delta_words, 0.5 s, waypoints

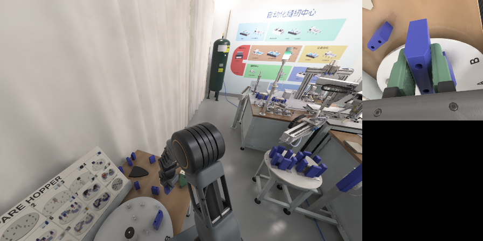R -66 664 375, 0 100 0, 78 0 -62, 22. Base. Camera 1643, 0 54 84, 100 0 0

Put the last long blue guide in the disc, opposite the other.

R right 0 close 10 B408500501
